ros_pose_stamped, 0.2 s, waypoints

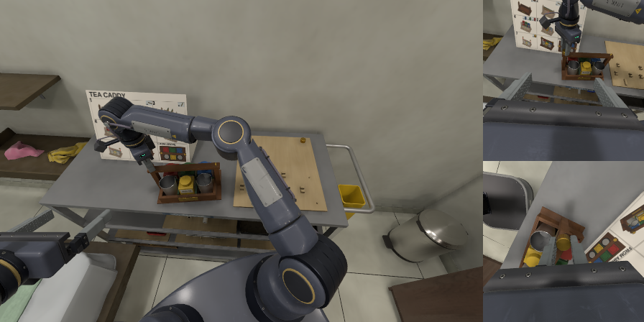R 557 104 153, 0 0 -100, 98 21 0, 24. L 318 214 322, 78 -33 -53, -39 -92 0, 110. Base. Camera 42 -29 691, 58 -25 -77, -39 -92 0
right_pose: {position: {x: 0.5566, y: 0.1042, z: 0.1531}, orientation: {x: -0.627, y: -0.779, z: 0.003, w: 0.000}}
right_gripper: {position: 0.0242}
left_pose: {position: {x: 0.3184, y: 0.2142, z: 0.3216}, orientation: {x: 0.857, y: -0.174, z: 0.475, w: 0.096}}
left_gripper: {position: 0.1100}
base: {forward: 0.0000, left: 0.0000, turn_left: 0.000}

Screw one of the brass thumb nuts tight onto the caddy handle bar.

right_pose: {position: {x: 0.5563, y: 0.1044, z: 0.1535}, orientation: {x: -0.792, y: -0.611, z: 0.003, w: 0.001}}
right_gripper: {position: 0.0193}
left_pose: {position: {x: 0.3184, y: 0.2144, z: 0.3215}, orientation: {x: 0.857, y: -0.174, z: 0.475, w: 0.096}}
base: {forward: 0.0002, left: -0.0008, turn_left: 0.000}
